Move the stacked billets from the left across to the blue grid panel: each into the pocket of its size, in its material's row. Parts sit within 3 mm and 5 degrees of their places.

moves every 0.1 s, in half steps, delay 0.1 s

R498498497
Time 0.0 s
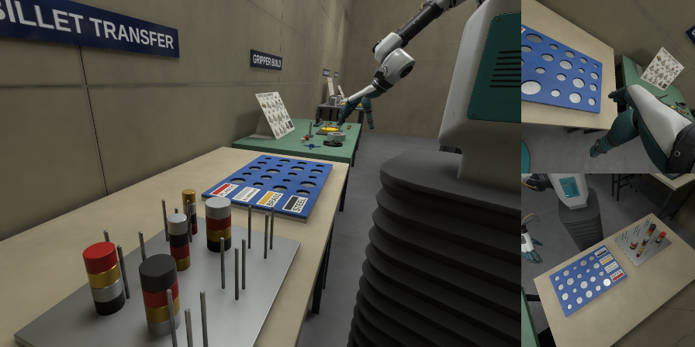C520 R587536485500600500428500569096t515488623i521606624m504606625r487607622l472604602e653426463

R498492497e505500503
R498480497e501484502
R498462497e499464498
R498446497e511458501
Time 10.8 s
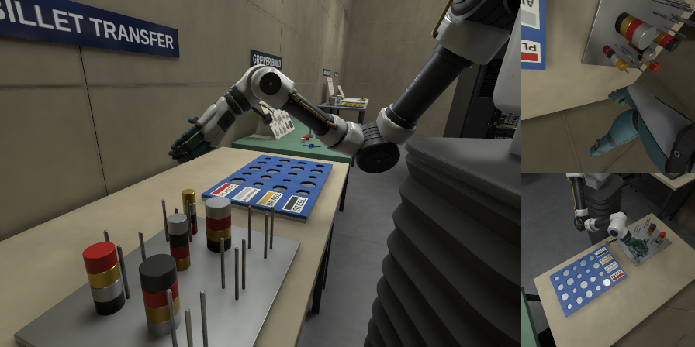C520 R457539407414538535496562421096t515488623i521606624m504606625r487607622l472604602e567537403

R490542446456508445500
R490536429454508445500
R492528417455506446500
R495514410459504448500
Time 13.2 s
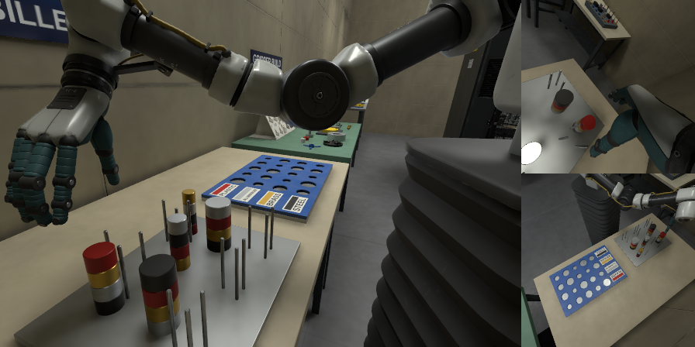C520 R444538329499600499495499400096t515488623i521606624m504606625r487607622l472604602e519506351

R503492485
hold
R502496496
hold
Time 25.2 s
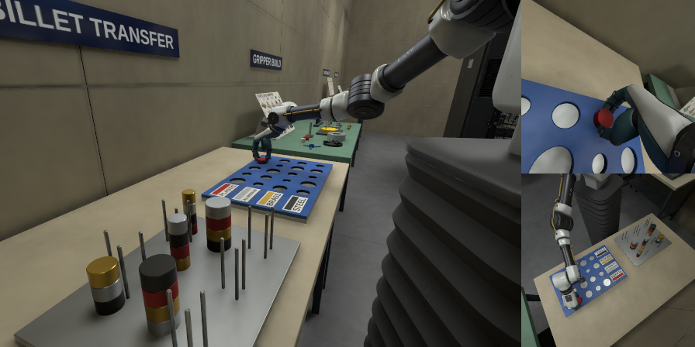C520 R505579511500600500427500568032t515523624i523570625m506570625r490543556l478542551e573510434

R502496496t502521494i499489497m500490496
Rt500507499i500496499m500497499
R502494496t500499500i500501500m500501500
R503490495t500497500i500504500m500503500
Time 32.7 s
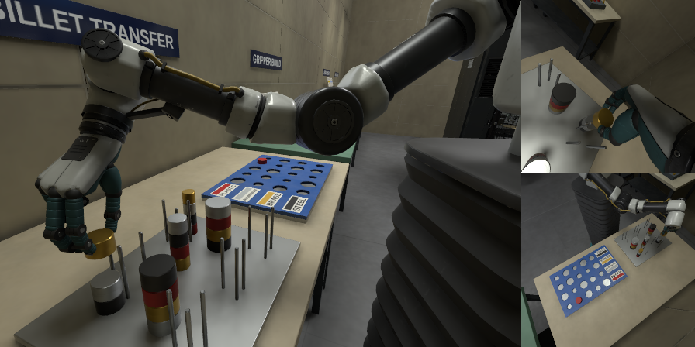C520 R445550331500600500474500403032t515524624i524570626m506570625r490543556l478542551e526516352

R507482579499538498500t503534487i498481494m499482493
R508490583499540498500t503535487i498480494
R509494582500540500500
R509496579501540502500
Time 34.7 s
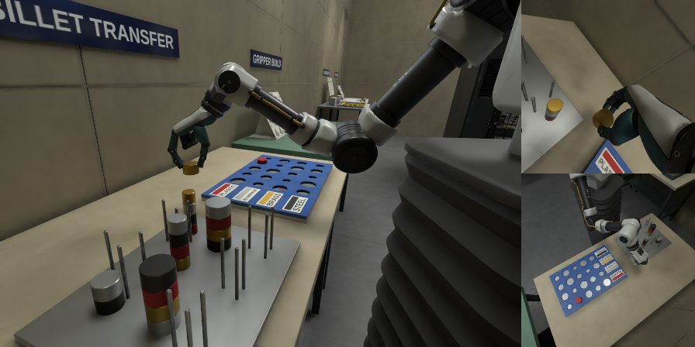C520 R460551409500600500400500507031t515524624i523570625m505569625r490543556l478542551e557535398

R532506569500540500500t503535487i498480494
R534506568502540499500
R534504568502542499500
R535504567500542500500
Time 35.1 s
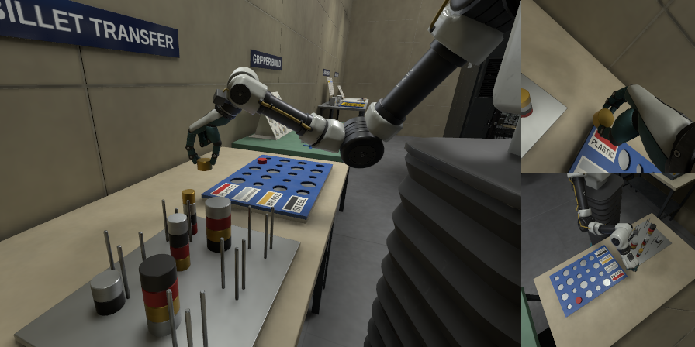C520 R466554423500600500406500534031t515524624i524570625m505570625r490543556l478542551e564534405

R538504567500540500500
R540506566502540499500t503534487
R540506566502540499500
R541506564502540499500
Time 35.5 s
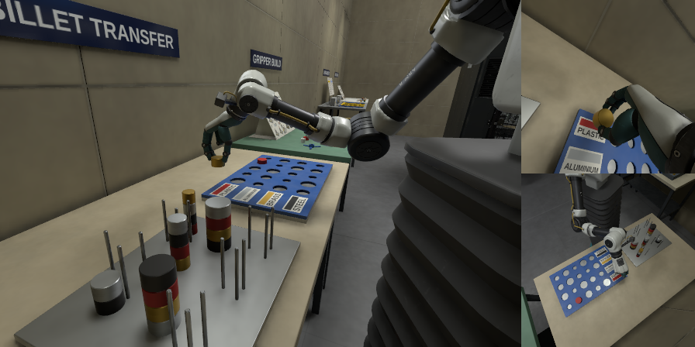C520 R473556437500600499419500559031t515524624i524570625m505570625r490543556l478542551e570531413

R541504564501540502500
R543504563500542500500
R544504562500542500500
R544504562502540499500
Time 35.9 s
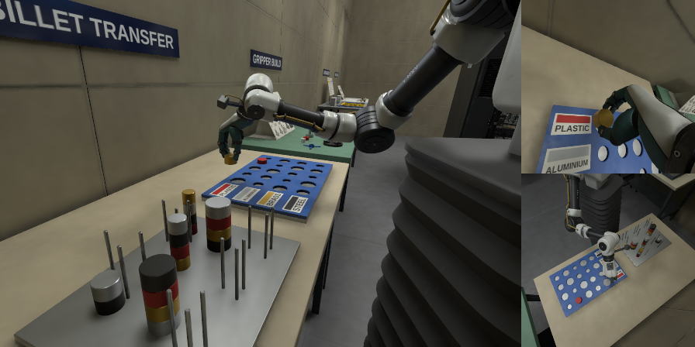C520 R482558450500600499439500579031t515524624i524570625m505569625r490543556l478542551e576528420

R546506561502540499500
R547506559502540499500
R550506560500540500500
R550504557500540500500
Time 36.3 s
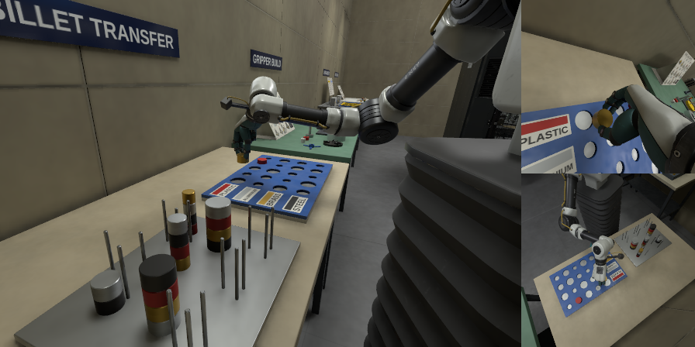C520 R491560463500600500463500593031t515524624i524570625m505569625r490543556l478542551e580523425

R552504559500540500500t502533488
R552504556502540499500
R555504556502540499500
R555504556502542499500
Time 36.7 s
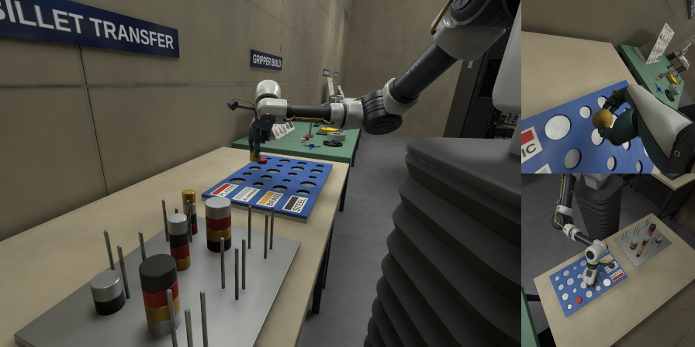C520 R501562474500600500489500599031t514524624i524570625m505570625r490543556l478542551e584518430

R558504556500542500500
R556506555500542500500
R559504555500540500500
R560504552502540499500
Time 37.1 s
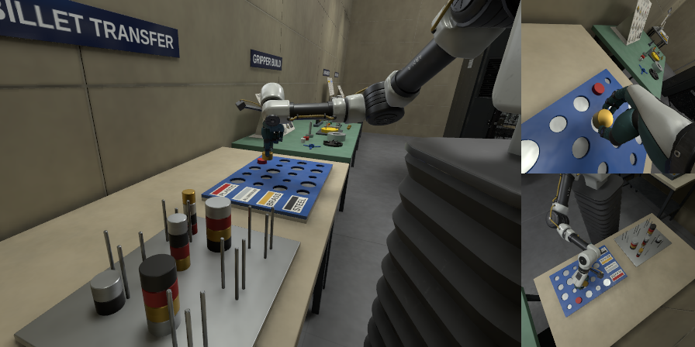C520 R512564486499600500518501598031t514524624i524570625m505570625r490543556l478542551e586512435

R562504553502540499500
R563504550500540500500
R567504552500540500500
R565504550502540499500
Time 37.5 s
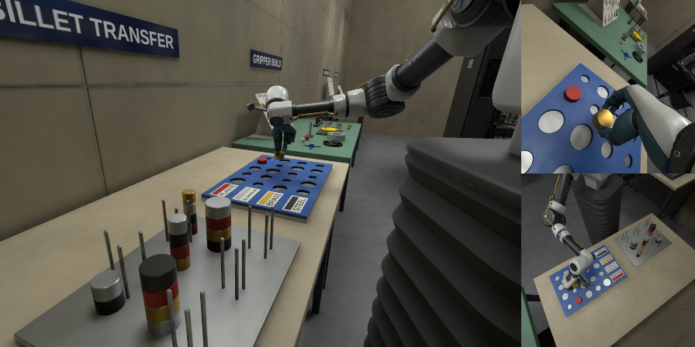C520 R524566497499600500544500590031t514524624i524570625m505570625r490543556l478542551e587508437

R567504549502542499500
R567506546500542500500
R570508546500540500500
R564516541500536500500
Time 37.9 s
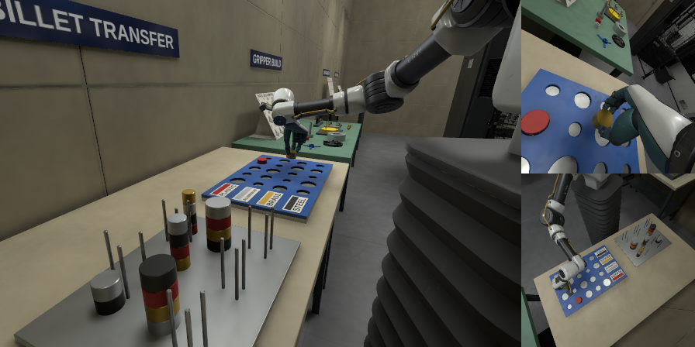C520 R538568507500600500568501574031t514524624i524570625m505570625r490543556l478542551e585506438

R555522533502530499500
R536524520502520499500
R517520505t504533488i497481494
R505512496
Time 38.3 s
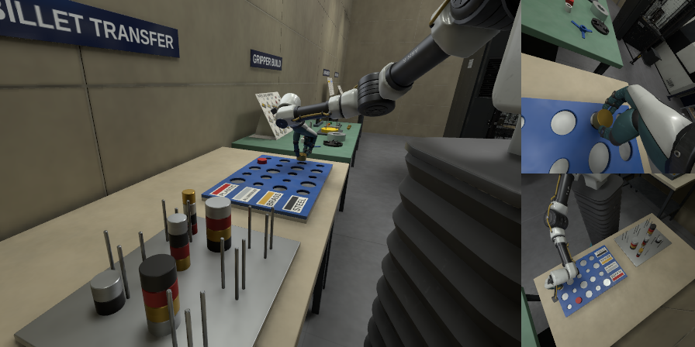C520 R547574514500600500580501560031t514524624i524570625m505570625r490543556l478542551e579510435

R501504494
R502498496
hold
hold
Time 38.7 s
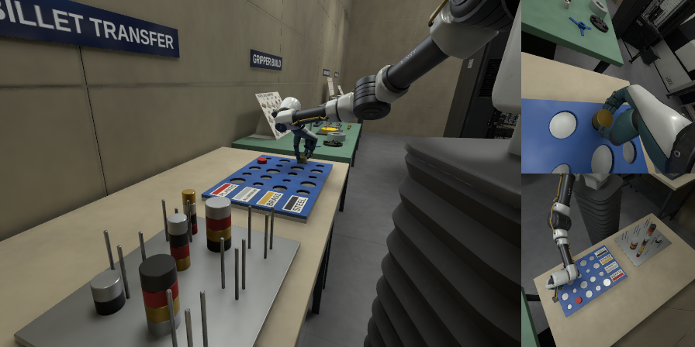C520 R547576514500600500580500560031t514524624i524570625m505570625r490543556l478542551e577511434

hold
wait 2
R502492493
R501490492
R502490493
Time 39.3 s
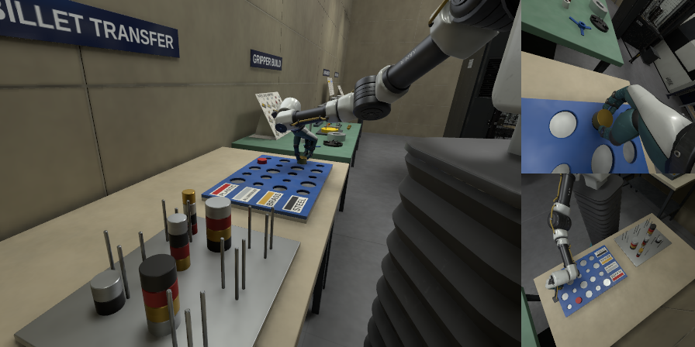C520 R547576513500600500580500560031t514524624i524570625m505570625r490543556l478542551e578511435

hold
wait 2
R503494495
R505496493
R507498492
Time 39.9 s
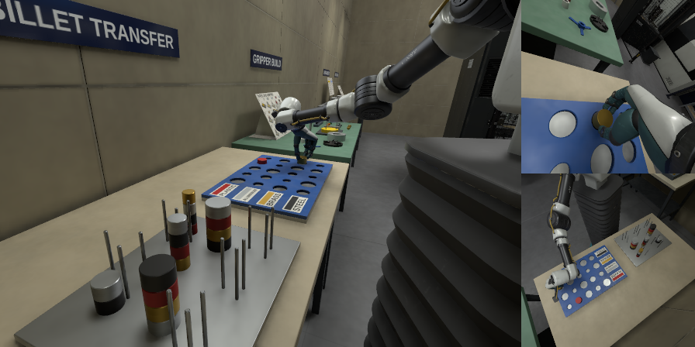C520 R547576513500600500580500560031t514524624i524570625m505570625r490543556l478542551e579510435

R505502493
R503504495
R503508495
R502510493
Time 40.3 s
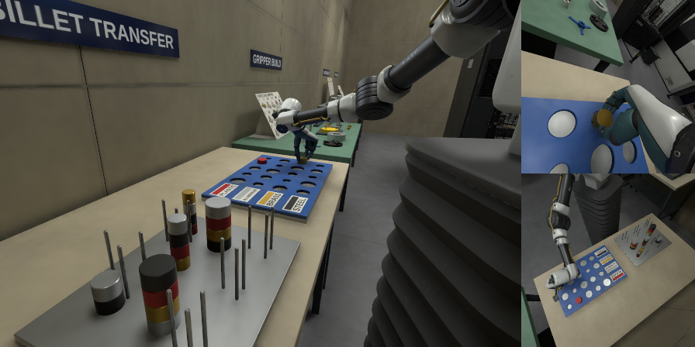C520 R547576513500600501580500560031t515523624i524570625m505569625r490543556l478542551e578511434

R503510495t504534487i497480493m501482492
R503500495
hold
R503498495t504538486i498480494
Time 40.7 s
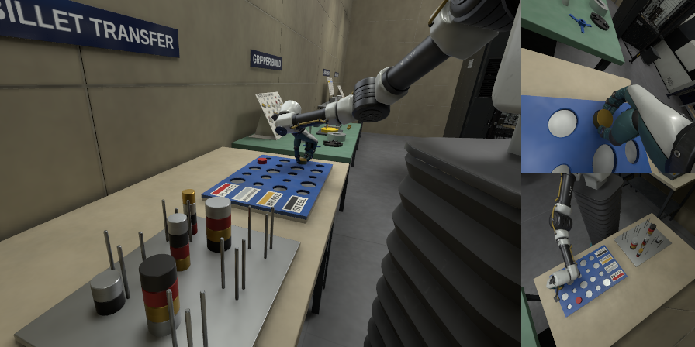C520 R547578513500600500580500560031t515523624i523569625m506569625r490543556l478542551e577512434

Rt504539484i497479493m500482492
Rt504540484
R503500495t503531490i497484496m500486495
R503498495t501511498i500494499m500495499
Rt500499500i501501500m500501500
Rt500497500i500503500m500503500
